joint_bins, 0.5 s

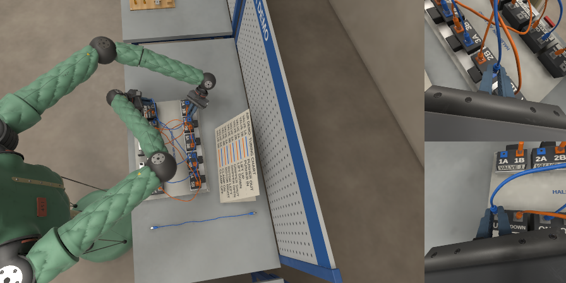R joints 83 -16 -113 87 40 -86 117, 643 399 957, 71 0 -71, 0 -100 0, 11. L joints 79 36 -102 67 127 -94 -124, 821 252 957, -62 -35 -71, -49 87 0, 11. Torso joints 828. Base. Camera 620 -321 2295, 18 27 -95, 92 -39 6

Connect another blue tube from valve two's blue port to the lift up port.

120 127 123 123 122 131 129 1 121 124 130 120 124 130 123 1 128 128 128 128
